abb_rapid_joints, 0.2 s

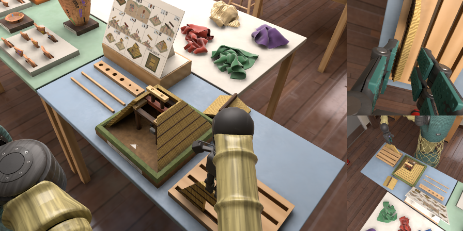R joints 96 127 95 138 -85 -99 -49, 256 -604 185, 0 0 -100, 86 -51 0, 30. Torso joints 628. Base. Camera -173 -583 877, 68 16 -72, 24 -97 0
MoveAbsJ [96.0,127.2,95.1,137.8,-84.8,-99.3,-48.6], vmax, fine, tool0;
g_MoveTo 29.9;
Set_torso [628.3];
Set_base [0.0,0.0,0.0];

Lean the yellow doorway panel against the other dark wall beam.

MoveAbsJ [95.9,127.2,95.3,137.8,-84.7,-99.5,-48.7], vmax, fine, tool0;
